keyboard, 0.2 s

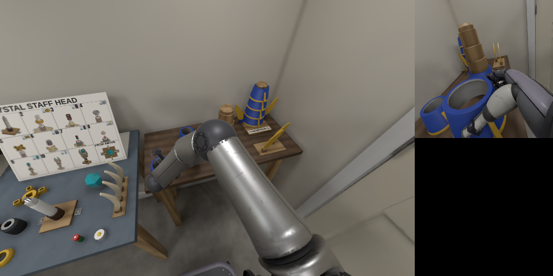R -79 518 423, -5 40 92, 100 -5 8, 81, tips 5 -19 99, 17 83 103, 1 83 103, -13 82 102. Base. Head -15 46. Camera 629, 0 72 69, 100 0 0

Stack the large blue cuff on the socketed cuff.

> d2 r18 q2 x6
